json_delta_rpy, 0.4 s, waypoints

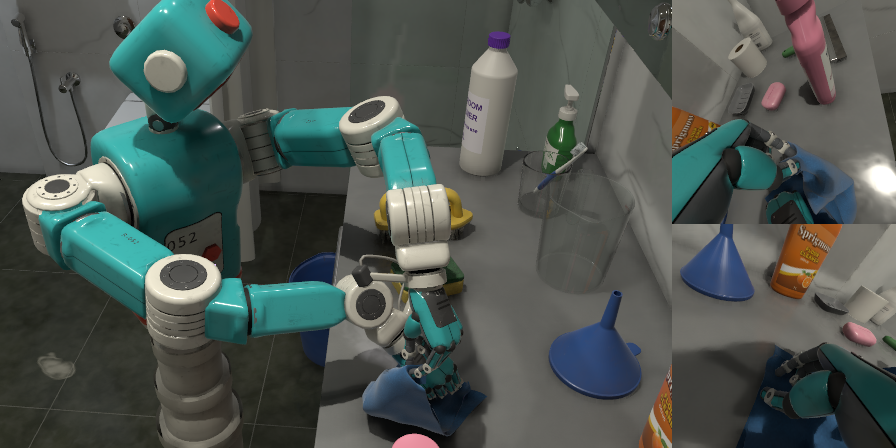R 447 140 11, 0 44 -90, 100 3 2, 7, tips 11 19 83, 10 43 83, 4 28 49, -6 27 43, -14 26 39. L 473 41 125, -18 -26 -95, -98 0 18, 0, tips 8 -26 81, 11 -36 82, 4 -30 42, -6 -28 37, -14 -28 34. Camera 789 -336 654, -62 53 -58, 65 76 1

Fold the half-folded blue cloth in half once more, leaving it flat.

{"right": {"position": {"x": -17.6, "y": -3.3, "z": -0.7}, "rotation": {"roll": -0.1, "pitch": 0.0, "yaw": 0.0}, "grip": 0.14, "thumb": {"thumb_x": -2.9, "thumb_y": -1.2, "thumb_z": -0.1}, "index": {"index_x": -0.1, "index_y": 0.2, "index_z": 0.2}, "ring": {"ring_x": 0.1, "ring_y": 0.1, "ring_z": 0.5}, "little": {"little_x": 0.3, "little_y": 0.0, "little_z": 0.0}}, "left": {"position": {"x": 0.7, "y": 0.4, "z": -0.3}, "thumb": {"thumb_x": 3.9, "thumb_y": -12.9, "thumb_z": -5.1}, "index": {"index_x": 1.4, "index_y": 10.2, "index_z": -4.4}, "middle": {"middle_x": 0.0, "middle_y": -0.1, "middle_z": 0.0}, "ring": {"ring_x": -0.1, "ring_y": 0.4, "ring_z": 0.2}, "little": {"little_x": 0.2, "little_y": -0.1, "little_z": 0.1}}}
